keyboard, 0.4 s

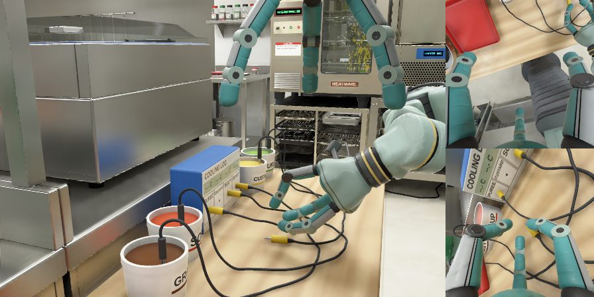R 102 274 645, -77 57 27, 54 82 -20, 28, tips 0 -22 146, 19 11 147, -19 11 146. L 84 39 400, 0 100 0, 22 0 98, 142, tips 0 82 147, 71 -41 147, -71 -41 147. Camera 328, 0 24 97, 100 1 0

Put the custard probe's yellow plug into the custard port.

R> a1 f4 s3
